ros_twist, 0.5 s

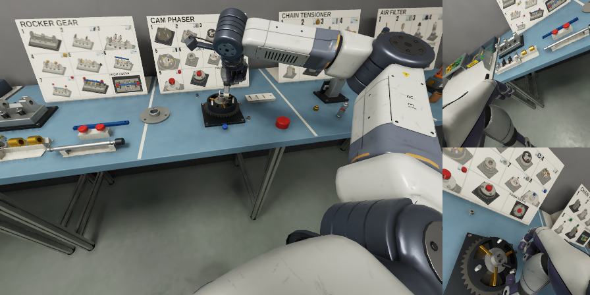R 581 -343 100, 4 -2 -100, 75 -66 4, 32, tips 16 14 111, 16 77 109, 7 44 74, -10 41 66, -21 39 59. L 400 400 164, 0 0 -100, -100 0 0, 96, tips 15 12 123, 21 -106 124, 4 -106 125, -13 -107 122, -28 -104 102. Base. Head -31 46. Camera 119 -41 384, 60 -35 -72, -51 -86 0

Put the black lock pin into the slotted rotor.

right_twist: {linear: {x: -0.003, y: -0.004, z: -0.024}, angular: {x: 0.01, y: 0.04, z: 0.19}}
right_gripper: {position: 0.018}
right_thumb: {thumb_x: 0.002, thumb_y: 0.013, thumb_z: -0.003}
right_index: {index_x: 0.004, index_y: -0.022, index_z: 0.000}
right_middle: {middle_x: 0.000, middle_y: 0.000, middle_z: 0.000}
right_ring: {ring_x: 0.000, ring_y: -0.002, ring_z: 0.000}
right_little: {little_x: 0.000, little_y: 0.000, little_z: 0.000}
left_twist: {linear: {x: 0.000, y: 0.000, z: 0.000}, angular: {x: 0.00, y: 0.00, z: 0.00}}
left_gripper: {position: 0.096}
left_thumb: {thumb_x: 0.000, thumb_y: 0.000, thumb_z: 0.000}
left_index: {index_x: 0.000, index_y: 0.000, index_z: 0.000}
left_middle: {middle_x: 0.000, middle_y: 0.000, middle_z: 0.000}
left_ring: {ring_x: 0.000, ring_y: 0.000, ring_z: 0.000}
left_little: {little_x: 0.000, little_y: 0.000, little_z: 0.000}
cmd_vel: {linear: {x: 0.000, y: 0.000}, angular: {z: 0.000}}
head: {pan: 0.00, tilt: 0.00}
